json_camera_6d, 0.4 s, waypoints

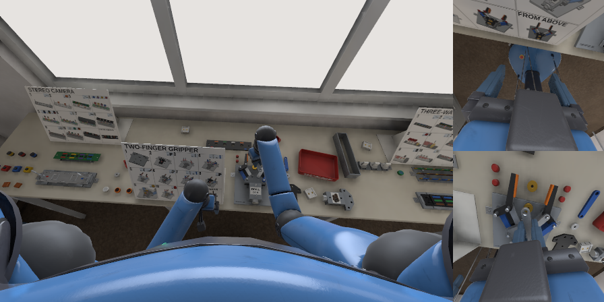R 147 57 884, 1 51 86, 94 -30 17, 15. L -92 239 760, 0 52 86, 100 6 -4, 94. Base. Camera 886, 0 -51 -86
{"right": {"position": [0.147, 0.057, 0.884], "rotation": [-0.345, -0.804, 0.484, 0.939, -0.300, 0.171], "gripper": 0.015}, "left": {"position": [-0.092, 0.239, 0.760], "rotation": [0.068, -0.855, 0.514, 0.998, 0.057, -0.037], "gripper": 0.094}, "base": [0.000, 0.000, 0.000]}

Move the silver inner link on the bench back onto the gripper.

{"right": {"position": [0.113, 0.075, 0.890], "rotation": [-0.437, -0.771, 0.463, 0.900, -0.376, 0.222], "gripper": 0.009}, "left": {"position": [-0.091, 0.239, 0.760], "rotation": [0.068, -0.855, 0.514, 0.998, 0.057, -0.037], "gripper": 0.094}, "base": [0.000, 0.000, 0.000]}
